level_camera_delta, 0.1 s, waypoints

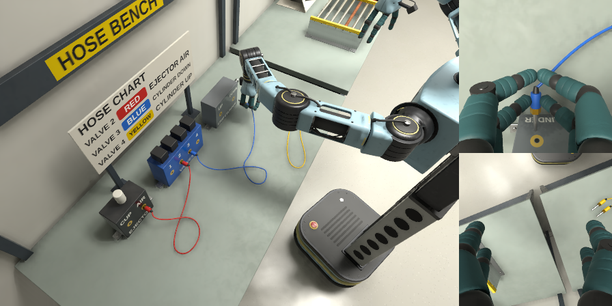R 541 599 956, 0 100 0, -78 0 -63, 112, tips 19 -66 131, 19 66 131, -19 66 131, -19 -66 131. L 98 847 818, 10 99 -6, -53 0 -85, 0, tips 19 9 128, 19 -6 127, -19 -12 130, -19 13 129. Base. Camera 913, 1 82 57, 100 -1 0

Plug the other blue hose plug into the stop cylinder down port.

R500500499 L496501501501499501500t500500499i500501500m500508497r500492497 B500500500
